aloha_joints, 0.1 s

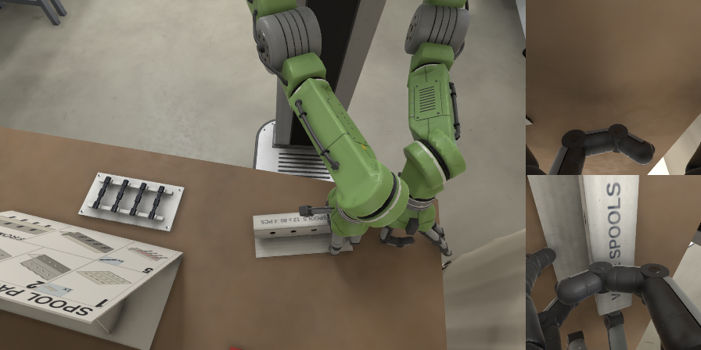R joints -24 12 52 31 137 132 -31, 493 15 38, -19 1 -98, -97 -14 19, 21, tips 19 -62 147, 18 -25 94, -18 20 148, -18 -28 147. L joints -10 -21 61 57 145 97 66, 526 141 -1, 28 4 -96, 8 100 6, 126, tips 18 99 131, 18 -112 119, -18 22 97, -18 103 128. Torso joints 738. Base. Camera 730 -121 692, -45 -4 -89, -7 100 -1
[-0.177, -0.371, 1.063, 0.992, 2.536, 1.692, 1.151, 1.00, 0.018, 0.099, 0.131, 0.018, -0.112, 0.119, -0.018, 0.022, 0.097, -0.018, 0.103, 0.128, -0.424, 0.202, 0.907, 0.540, 2.396, 2.298, -0.537, 0.17, 0.019, -0.062, 0.147, 0.018, -0.025, 0.094, -0.018, 0.020, 0.148, -0.018, -0.028, 0.147, 0.738, 0.000, 0.000, 0.000]

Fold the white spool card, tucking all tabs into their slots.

[-0.221, -0.360, 1.037, 0.970, 2.457, 1.667, 1.206, 1.00, 0.018, 0.099, 0.131, 0.018, -0.096, 0.135, -0.018, 0.021, 0.097, -0.018, 0.104, 0.128, -0.422, 0.213, 0.885, 0.540, 2.408, 2.281, -0.527, 0.17, 0.019, -0.062, 0.147, 0.018, -0.024, 0.095, -0.018, 0.011, 0.146, -0.018, -0.022, 0.146, 0.737, 0.000, 0.000, 0.000]
